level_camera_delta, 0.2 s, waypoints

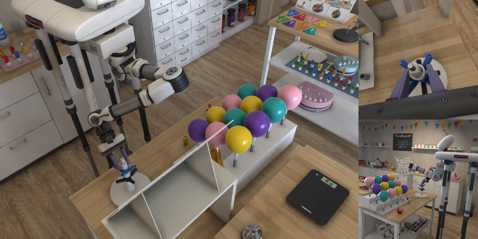R -290 1034 798, 41 77 -49, -76 0 -65, 35. Base. Camera 2004, -3 70 72, 100 5 0

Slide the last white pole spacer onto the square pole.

R500500499501500501508 B500500500
